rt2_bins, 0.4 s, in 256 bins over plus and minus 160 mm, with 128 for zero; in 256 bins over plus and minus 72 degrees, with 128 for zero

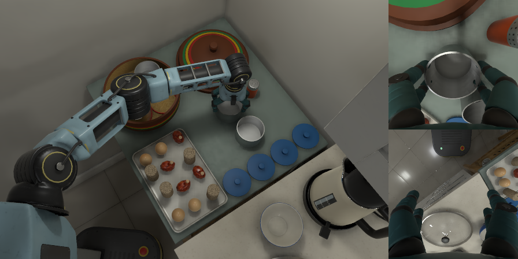R 348 17 1098, 0 0 -100, 0 100 0, 112, tips 19 -66 131, 19 66 131, -19 66 131, -19 -66 131. L 462 601 903, 0 0 -100, 100 8 0, 77, tips 19 47 131, 19 -47 131, -19 -48 131, -19 46 131. Base. Camera 382 92 1898, -3 38 -93, 100 8 0

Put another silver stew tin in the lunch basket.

0 128 128 128 128 128 128 0 128 128 128 128 128 128 128 128 128 128 128 128 127 129 147 128 128 130 113 128 128 128 128 128 128 128 128 128 128 128 128 128 128 128
